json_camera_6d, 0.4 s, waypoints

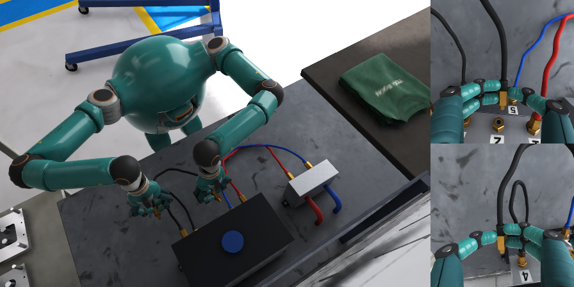R -180 203 890, 17 59 79, 89 -43 13, 9, tips 0 -16 129, 12 9 130, -12 12 130. L -5 164 932, 8 59 80, 84 -47 26, 9, tips 0 15 129, 12 -10 130, -12 -12 130. Base. Camera 998, -5 -52 -86
{"right": {"position": [-0.180, 0.203, 0.890], "rotation": [-0.421, -0.683, 0.597, 0.892, -0.432, 0.134], "gripper": 0.009, "thumb": [0.000, -0.016, 0.129], "index": [0.012, 0.009, 0.130], "middle": [-0.012, 0.012, 0.130]}, "left": {"position": [-0.005, 0.164, 0.932], "rotation": [-0.532, -0.658, 0.533, 0.843, -0.468, 0.264], "gripper": 0.009, "thumb": [0.000, 0.015, 0.129], "index": [0.012, -0.010, 0.130], "middle": [-0.012, -0.012, 0.130]}, "base": [0.000, 0.000, 0.000]}

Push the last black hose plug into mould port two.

{"right": {"position": [-0.160, 0.221, 0.879], "rotation": [-0.486, -0.642, 0.593, 0.854, -0.494, 0.166], "gripper": 0.000, "thumb": [0.000, -0.001, 0.121], "index": [0.012, -0.005, 0.121], "middle": [-0.012, -0.002, 0.122]}, "left": {"position": [0.009, 0.186, 0.921], "rotation": [-0.472, -0.684, 0.556, 0.879, -0.413, 0.237], "gripper": 0.000, "thumb": [0.000, -0.001, 0.119], "index": [0.012, 0.002, 0.123], "middle": [-0.012, 0.003, 0.121]}, "base": [0.000, 0.000, 0.000]}
